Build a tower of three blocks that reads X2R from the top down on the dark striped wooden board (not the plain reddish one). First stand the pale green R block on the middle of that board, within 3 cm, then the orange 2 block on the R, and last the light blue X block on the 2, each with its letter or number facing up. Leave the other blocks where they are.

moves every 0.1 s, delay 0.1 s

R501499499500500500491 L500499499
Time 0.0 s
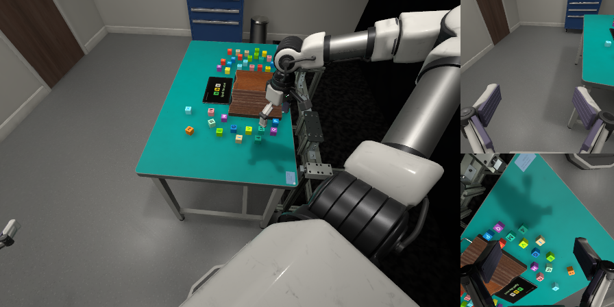C554 R538618372500600500423500437096e605539339 L361617283477529593597510521096e364531198

R499499500502498500500
R496499503506495500483
R492498507510491500500
R490498510513488500491
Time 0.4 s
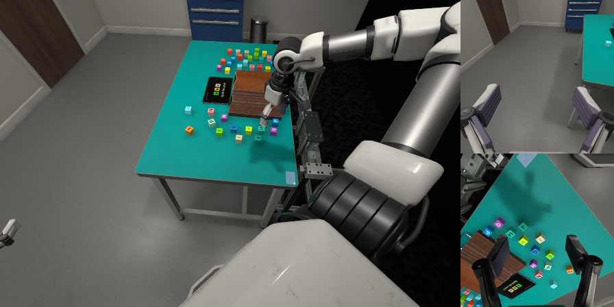C555 R537619373500600505426503433079e604538339 L361617283477530593597510520096e364531198

R488498511514485500500
R487498511514484499492
R487497511513484499500
R487497511513484499491
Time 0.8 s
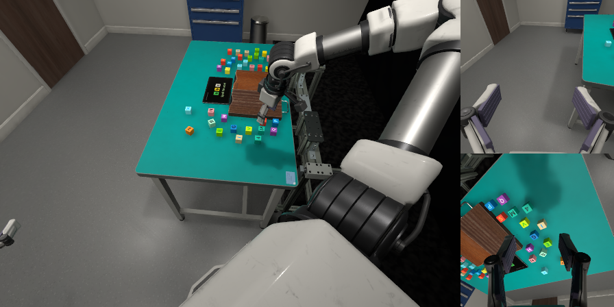C554 R532618378499597522440517422061e599531340 L361617283477530593597510521096e364531198

R488497511513484498500
R489497511512484497500
R489497512512483496500
R489497512512483496500
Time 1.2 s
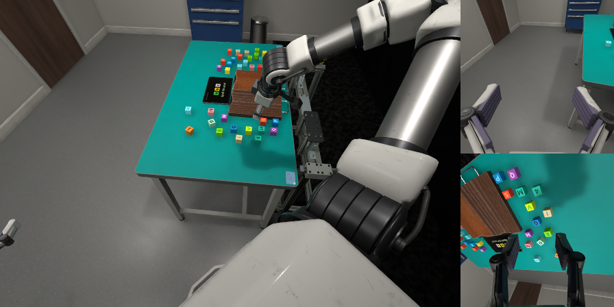C554 R527617383496593537459532415052e593525341 L361617283477530593597510521096e364531198

R488497512512483496500
R488497513512483496500
R487497514512483496500
R485497514512484496500
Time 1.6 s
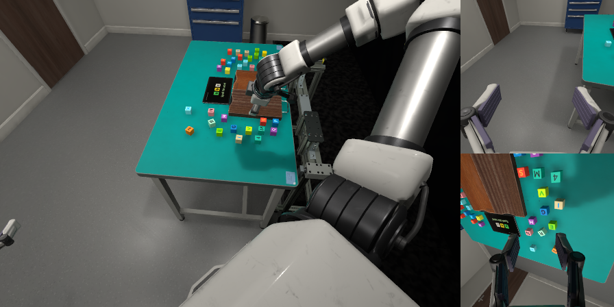C554 R522617389491586550482548414052e587521342 L361617283477530593597510521096e365531198

R483497515512483496500
R481496515511483497500
R479496516510482498500
R478496516510482499500
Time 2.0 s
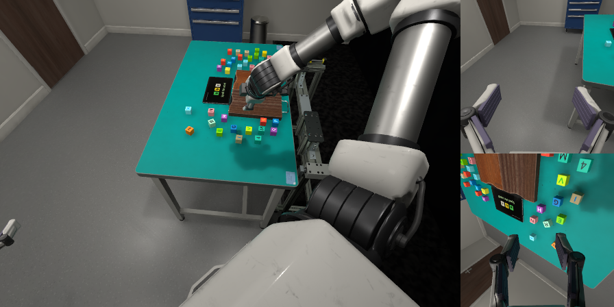C554 R515616395483579559504560420052e579519344 L361617283477530593597510521096e365531198

R477497515510481500500
R476496514509481500500
R475495514508480500500
R475496512507480500500
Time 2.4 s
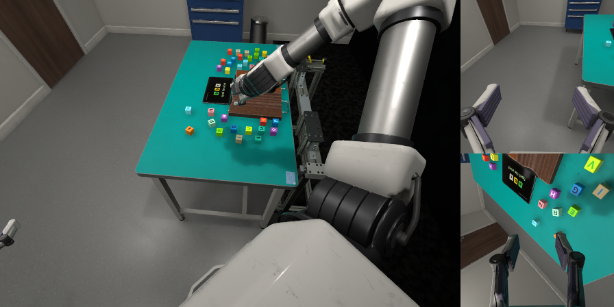C555 R505615401469572562524569432052e573518346 L361617283477530593597510521096e365531197

R476496511506480500500
R478496509505480499500
R480495509504480498500
R483496507503480497500
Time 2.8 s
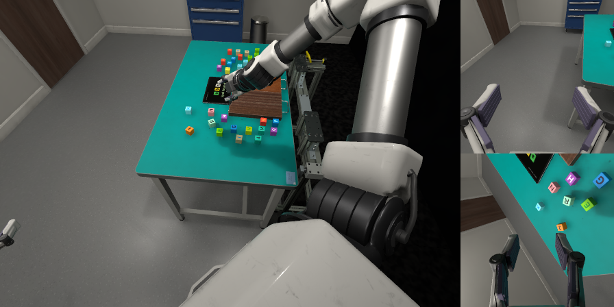C555 R496614405454568557542573446052e567518348 L361617283477530593597510521096e365531197

R486496506503480495500
R489496506503481493500
R493496506503482491500
R496496505503483489500
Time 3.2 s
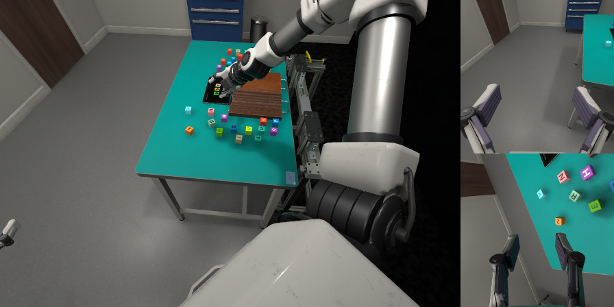C555 R489613408446571546560570462052e562518349 L361617283477530593597510521096e365531197

R499497505504484488500
R502498505504486486500
R504498506505487485500
R504498507506488485500
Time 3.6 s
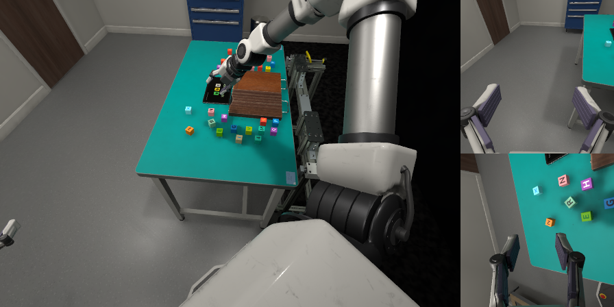C555 R489613411450578538578560480052e557517349 L361617283477530593597510521096e365531197

R503498508507488485500
R501499508508489485500
R498499508509489485500
R495499509510489485500
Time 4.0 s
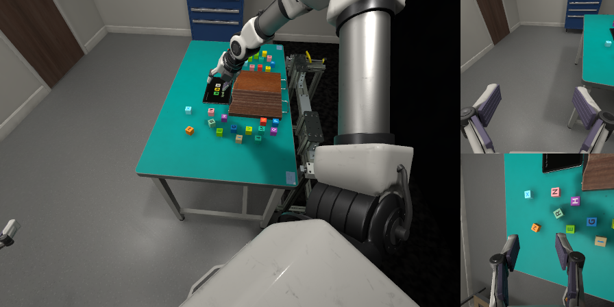C555 R489613415461583539590543498052e550515349 L361617283477529593597510521096e365531197

R493499509511489486500
R490500510512489488500
R489500510512488488500
R488500511511488488500
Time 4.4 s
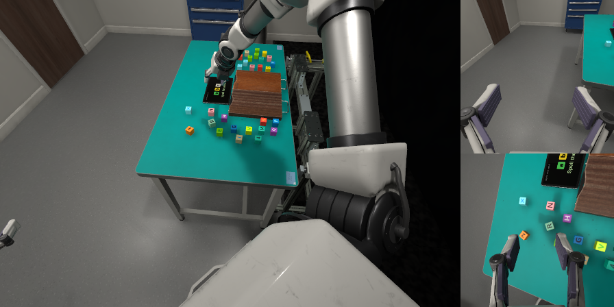C555 R486613419470584546595525518052e541514348 L361617283477530593597510521096e365531197

R489501510510488489500
R489501509509490490500
R491501508508492492500
R493500506507493494500
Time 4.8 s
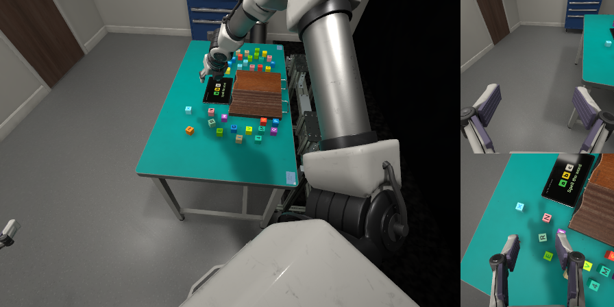C555 R481614423475582552594507535052e531516348 L361617283477530593597510521096e365531197

R496501503505495496500
R499500501
hold
hold
